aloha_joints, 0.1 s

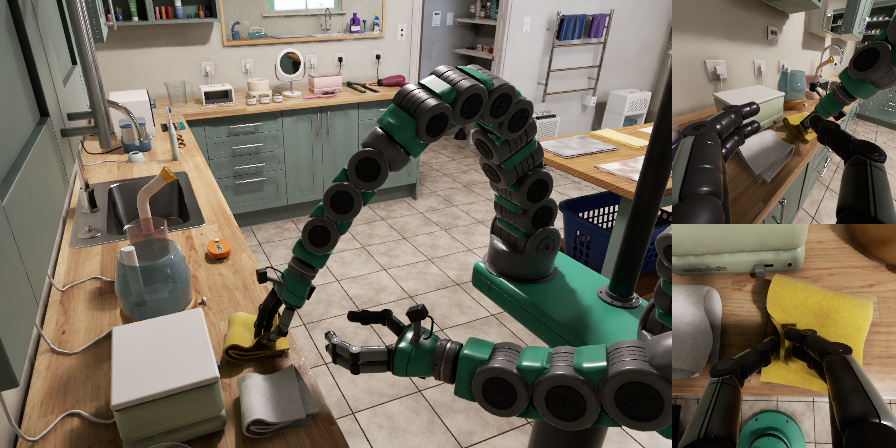R joints 3 10 -8 26 48 5 56, 744 -176 895, 55 3 -83, 1 -100 -3, 6, tips 0 -12 146, 12 7 147, -12 15 147. L joints 1 10 36 32 69 11 -77, 668 45 1044, 62 -79 -3, -79 -62 0, 53, tips 0 36 145, 12 -34 147, -12 -34 147. Camera 918 594 1527, -36 -82 -44, -92 40 -1
[0.015, 0.171, 0.622, 0.556, 1.199, 0.194, -1.336, 0.42, 0.000, 0.036, 0.145, 0.012, -0.034, 0.147, -0.012, -0.034, 0.147, 0.050, 0.181, -0.144, 0.455, 0.842, 0.080, 0.974, 0.05, 0.000, -0.012, 0.146, 0.012, 0.007, 0.147, -0.012, 0.015, 0.147]

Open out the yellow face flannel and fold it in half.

[0.014, 0.171, 0.622, 0.556, 1.199, 0.194, -1.335, 0.42, 0.000, 0.036, 0.145, 0.012, -0.035, 0.147, -0.012, -0.035, 0.147, 0.048, 0.182, -0.140, 0.455, 0.841, 0.078, 0.971, 0.00, 0.000, -0.006, 0.146, 0.012, 0.001, 0.147, -0.012, 0.010, 0.147]
